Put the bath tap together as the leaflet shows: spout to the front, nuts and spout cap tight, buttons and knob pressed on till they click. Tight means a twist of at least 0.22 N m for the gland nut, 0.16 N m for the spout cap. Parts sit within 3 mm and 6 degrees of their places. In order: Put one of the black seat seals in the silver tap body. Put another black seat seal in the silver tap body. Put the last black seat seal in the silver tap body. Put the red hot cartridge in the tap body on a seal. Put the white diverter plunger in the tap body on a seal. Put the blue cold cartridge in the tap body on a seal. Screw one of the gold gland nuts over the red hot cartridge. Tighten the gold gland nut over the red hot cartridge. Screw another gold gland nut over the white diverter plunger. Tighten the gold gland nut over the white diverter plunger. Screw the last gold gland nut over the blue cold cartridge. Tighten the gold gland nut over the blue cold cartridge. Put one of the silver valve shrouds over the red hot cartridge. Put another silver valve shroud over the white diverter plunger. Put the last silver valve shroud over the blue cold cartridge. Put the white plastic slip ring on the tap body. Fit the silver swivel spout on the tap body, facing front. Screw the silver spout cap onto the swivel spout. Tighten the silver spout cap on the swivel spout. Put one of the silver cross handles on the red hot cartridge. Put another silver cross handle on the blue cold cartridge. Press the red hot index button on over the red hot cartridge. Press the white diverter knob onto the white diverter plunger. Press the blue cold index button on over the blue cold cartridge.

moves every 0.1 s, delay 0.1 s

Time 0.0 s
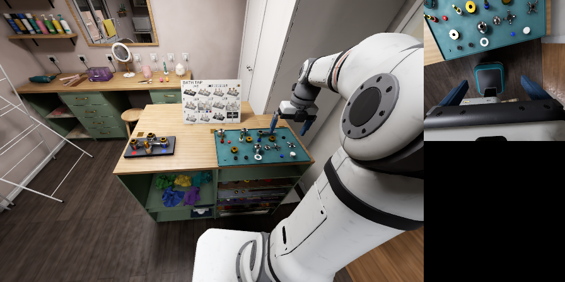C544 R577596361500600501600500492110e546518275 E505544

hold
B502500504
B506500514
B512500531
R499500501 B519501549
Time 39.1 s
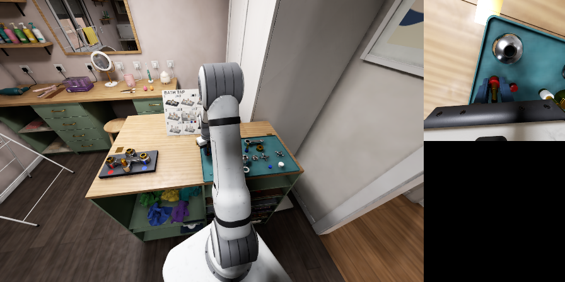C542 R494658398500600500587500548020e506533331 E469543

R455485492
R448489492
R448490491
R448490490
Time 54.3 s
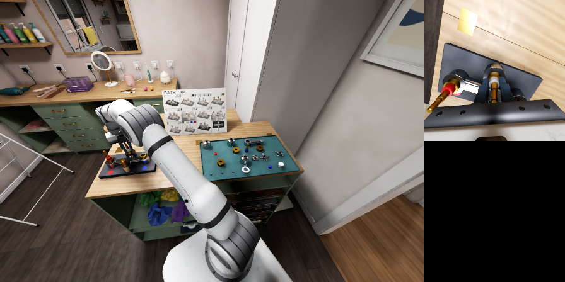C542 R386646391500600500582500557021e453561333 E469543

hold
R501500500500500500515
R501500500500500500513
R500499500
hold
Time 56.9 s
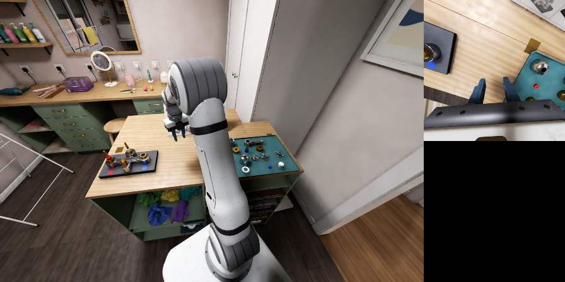C542 R464630398500600500582500557036e499529322 E469543

R554506504
R554506504
R553506504
R553506504
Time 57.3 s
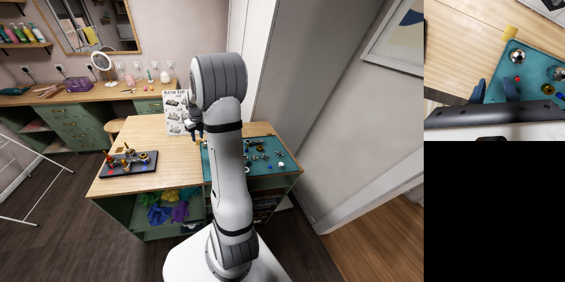C542 R488633399499600500582501557036e507527322 E469543

R554506504
R554505504
R553506504
R553506504
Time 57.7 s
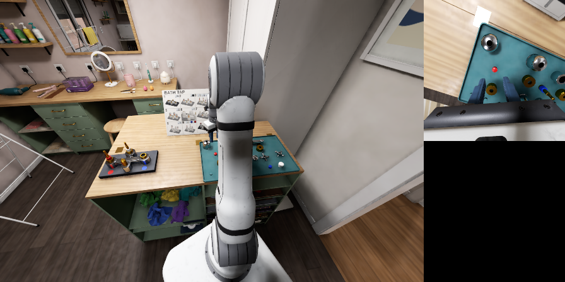C542 R512636401500600500582500557036e516528323 E469543

R554506505
R554506505
R553506505
R549506504
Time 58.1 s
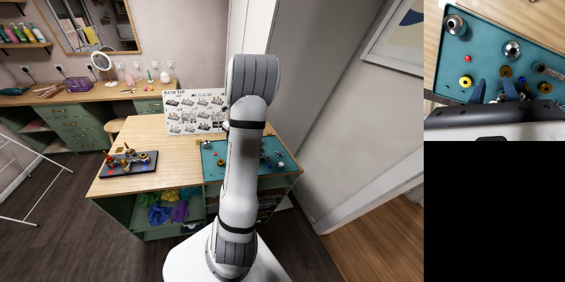C542 R532638403500600500582500557036e522529325 E469543

R544505504500500500500
R535505503
R526507502
R514508501
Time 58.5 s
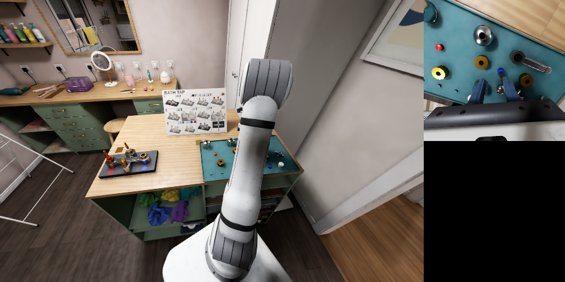C542 R553641404499600500582501557036e531533330 E469543

R505508500
R501505500
hold
hold
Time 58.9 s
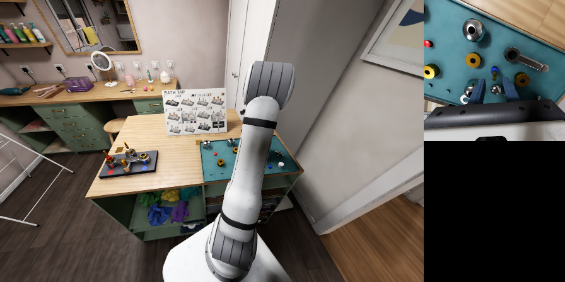C542 R556644405500600500582500557036e532534331 E469543

hold
R500511500
R500522500
R500531500
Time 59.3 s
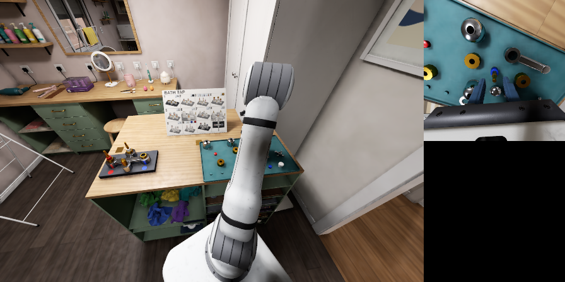C542 R555649405500600500582500557036e533535333 E469543

R500532499
R500527499
R500519500
R500509500
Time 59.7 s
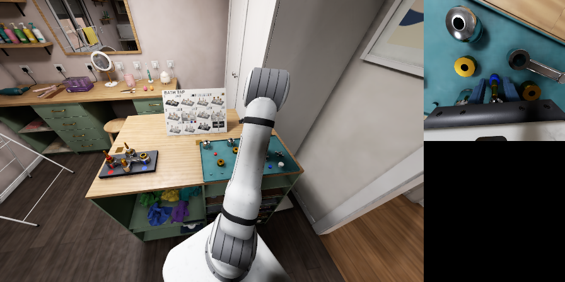C542 R556660405500600500582500557036e535539339 E469543

hold
R500500500
R500500500500500500477
hold
hold
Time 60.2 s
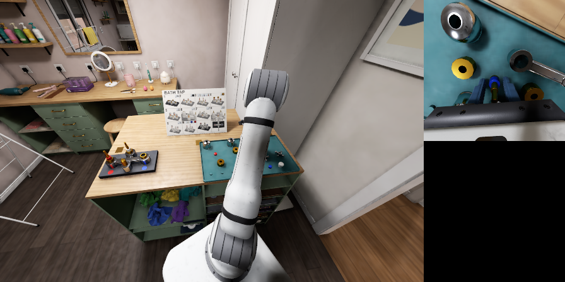C542 R555661405500600500582500557034e535540339 E469543

hold
hold
hold
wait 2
R498485500
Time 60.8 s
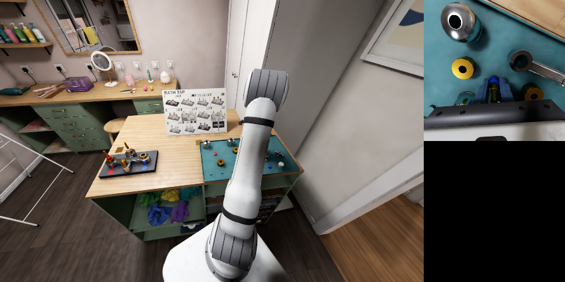C542 R555661405500600500582500557021e535540339 E469543

R492471499
R477468496
R461474493500500500500
R451483493
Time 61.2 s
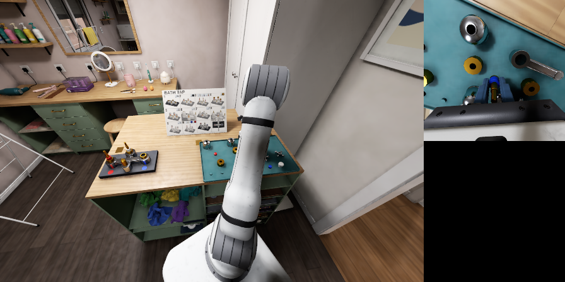C542 R551652404500600500582500557021e531535334 E469543

R447491491
R446495491
R445495492
R445495491
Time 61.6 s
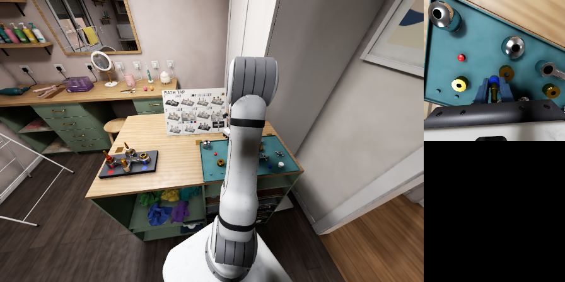C542 R528647400500600500582500557021e521530328 E469543

R446495491
R446495491
R445495492500500500500
R445495492
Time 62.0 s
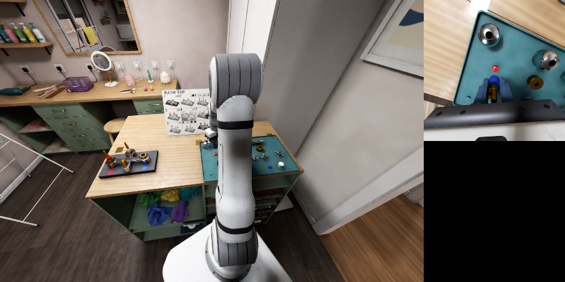C542 R504645397500600500582500557021e512528324 E469543

R446495492
R446495492
R446495492
R446495492
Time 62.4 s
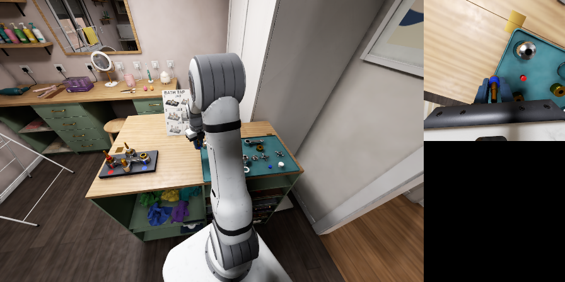C542 R480642393501600500582499557021e502528322 E469543

R446495492
R445495492
R445495492
R446495492
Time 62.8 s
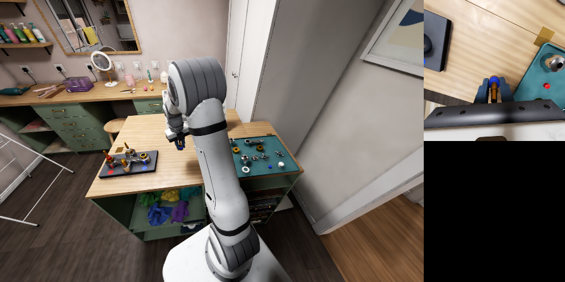C542 R453640389501600500582500557021e491531322 E469543

R446495492
R445495492
R446496492
R450496493
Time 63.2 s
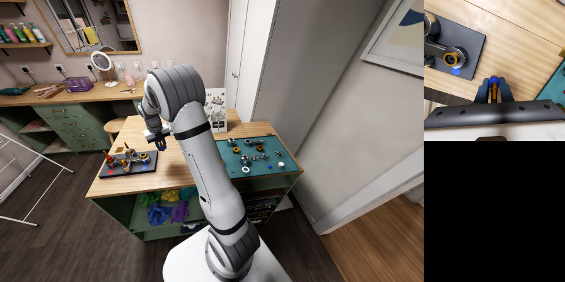C542 R433638386500600500582500557021e482534322 E469543

R455496493
R463498494
R472501496
R485505498
